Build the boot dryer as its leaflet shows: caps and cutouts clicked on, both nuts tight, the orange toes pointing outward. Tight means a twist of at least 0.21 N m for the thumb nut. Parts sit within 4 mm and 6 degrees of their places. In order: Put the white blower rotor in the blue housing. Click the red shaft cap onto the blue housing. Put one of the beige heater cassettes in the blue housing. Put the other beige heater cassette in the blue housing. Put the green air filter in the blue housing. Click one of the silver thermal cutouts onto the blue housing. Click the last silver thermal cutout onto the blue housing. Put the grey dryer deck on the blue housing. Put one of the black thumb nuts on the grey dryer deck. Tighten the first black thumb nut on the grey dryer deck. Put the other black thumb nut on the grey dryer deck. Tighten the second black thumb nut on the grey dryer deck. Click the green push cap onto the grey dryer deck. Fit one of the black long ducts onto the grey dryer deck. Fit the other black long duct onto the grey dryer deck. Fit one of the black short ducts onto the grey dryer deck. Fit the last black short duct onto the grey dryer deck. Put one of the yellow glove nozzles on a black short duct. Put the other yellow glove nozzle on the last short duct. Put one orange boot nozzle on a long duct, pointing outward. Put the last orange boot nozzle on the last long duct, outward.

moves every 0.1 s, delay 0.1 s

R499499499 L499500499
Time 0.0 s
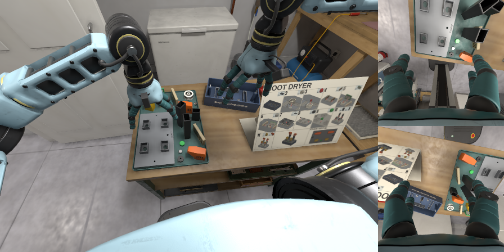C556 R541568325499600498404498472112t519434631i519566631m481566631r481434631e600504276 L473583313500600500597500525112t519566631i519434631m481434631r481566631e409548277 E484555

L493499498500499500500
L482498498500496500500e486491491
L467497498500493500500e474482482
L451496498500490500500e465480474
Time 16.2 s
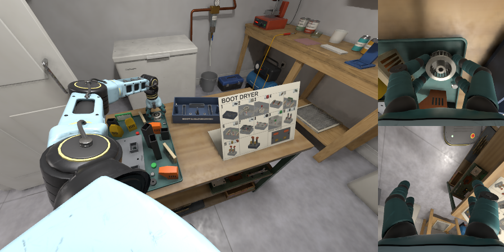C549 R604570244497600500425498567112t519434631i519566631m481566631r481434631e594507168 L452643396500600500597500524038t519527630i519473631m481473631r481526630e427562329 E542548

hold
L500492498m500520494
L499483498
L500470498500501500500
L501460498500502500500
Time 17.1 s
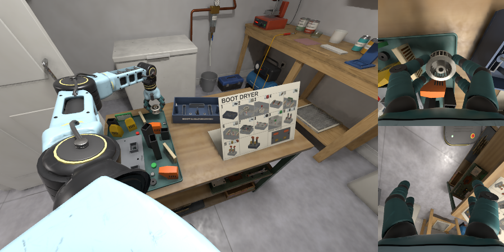C549 R604570244497600500425498567112t519434631i519566631m481566631r481434631e594507168 L453626396501600500598499519038t519527630i519473631m481473631r481526630e423558327 E542548

L508459494499508500500
L506469495500506500500
L504481497500504500500
hold
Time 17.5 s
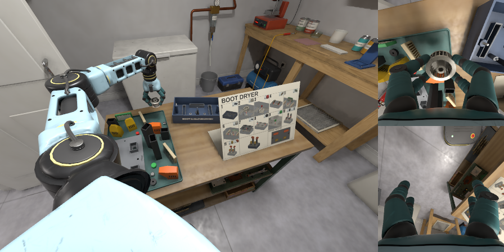C549 R604570244497600500425498567112t519434631i519566631m481566631r481434631e594507168 L456614394500600500599500511038t519527630i519473631m481473631r481526630e421555326 E542548

hold
hold
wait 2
B501500499
B507497500
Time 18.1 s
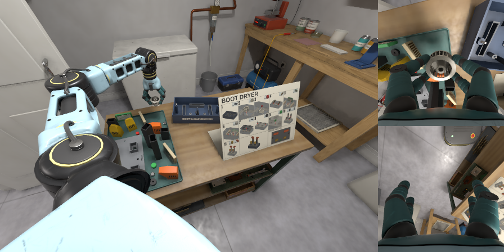C549 R604570244497600500425498567112t519434631i519566631m481566631r481434631e594507168 L456613394500600500600500510038t519527630i519473631m481473631r481526630e422555326 E542548

B517491500
B530484500
B541478500
L505499500 B549475500
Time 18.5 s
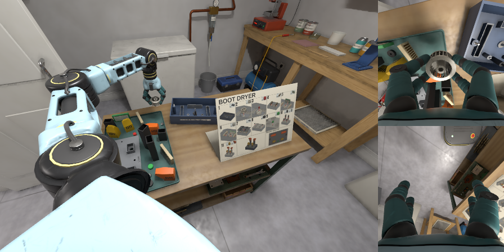C549 R605570244498600500425499567112t519434631i519566631m481566631r481434631e597507169 L457613395501600500600499510038t519527630i519473631m481473631r481526630e424555327 E542548

B552473500
B553473500
B549474501
B542478501
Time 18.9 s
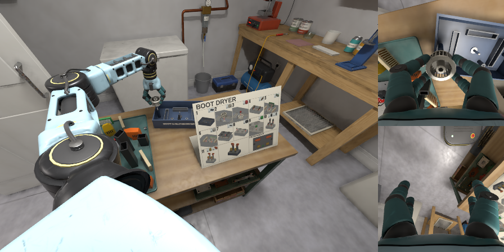C549 R604571244497600500425498567112t519434631i519566631m481566631r481434631e594507168 L456613394500600500600500510038t519527630i519473631m481473631r481526630e421555326 E542548

B532483500
B520490500
hold
hold
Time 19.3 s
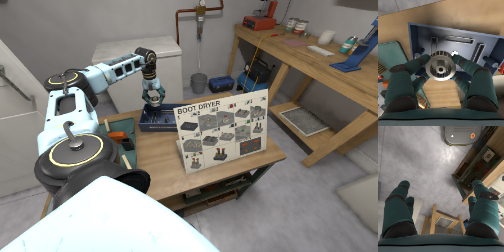C549 R603571244497600500425498566112t519434631i519566631m481566631r481434631e592507167 L455612394500600500600500510038t519527630i519473631m481473631r481526630e419554325 E542548

hold
hold
hold
hold
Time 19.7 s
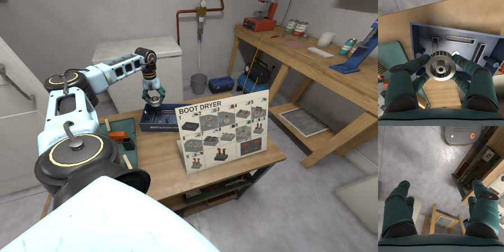C549 R604570244498600500425498566112t519434631i519566631m481566631r481434631e595507169 L456613394500600500600500510038t519527630i519473631m481473631r481526630e422555327 E542548

hold
hold
L503504496500501500500
L510510495500503500500
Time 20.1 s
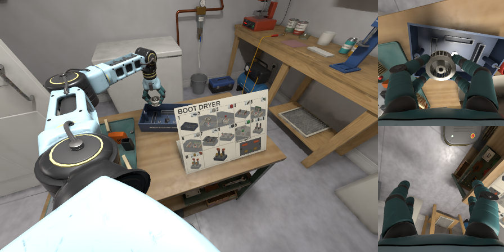C549 R604570244497600500425498567112t519434631i519566631m481566631r481434631e594507168 L456613394500600500600500510038t519527630i519473631m481473631r481526630e421555326 E542548

L519520493500505500500
L525527491500506500500
L528532489500507500500
L528532489500507499500
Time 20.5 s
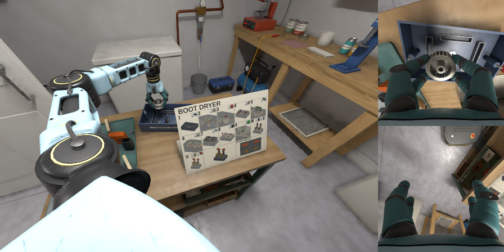C549 R604570244497600500425498567112t519434631i519566631m481566631r481434631e594507168 L460618393500600500600500505038t519527630i519473631m481473631r481526630e423556327 E542548

L525527490500506499500
L519520492500504499500
L512512495
hold
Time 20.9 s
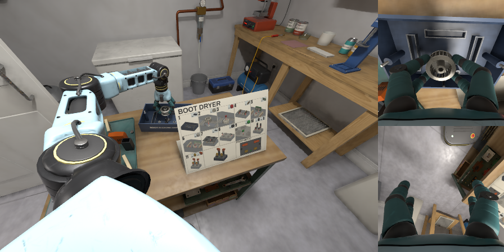C549 R604570244498600500425498567112t519434631i519566631m481566631r481434631e594507168 L468627390500600499600500499038t519527630i519473631m481473631r481526630e426558329 E542548

hold
hold
hold
L500501498i501520494m501520494r501483495
L500503497
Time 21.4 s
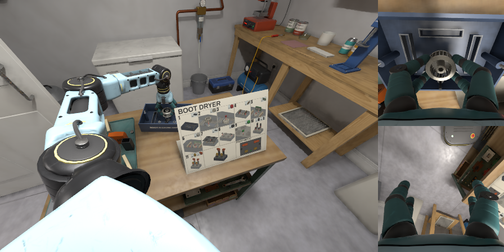C549 R604570244497600500425498567112t519434631i519566631m481566631r481434631e594507168 L470629390501600499600499498038t519527630i519473631m481473631r481526630e426559329 E542548

L500505497
L500505498
L500506499
L500506499
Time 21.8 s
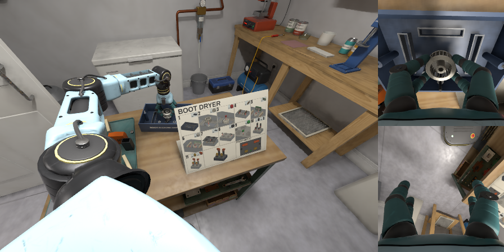C549 R604570244497600500425498567112t519434631i519566631m481566631r481434631e594507168 L470630389501600499600499498038t519527630i519473631m481473631r481526630e426559329 E542548

L500508498
L500507498
Li501520494m501520494r501483495
L500502498i501520494m501520494r501483495
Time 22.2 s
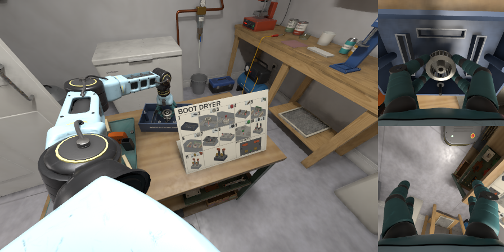C549 R604570244497600500425498567112t519434631i519566631m481566631r481434631e594507168 L470632389501600499600499498038t519527630i519473631m481473631r481526630e427560329 E542548

Li501520494m501520494r501483495
Li501520494m501520494r501483495
Li501520494m501520494r501483495
Li501520494m501520494r501483495
Li501520494m501520494r501483495
L500503498i501520494m501520494r501483495
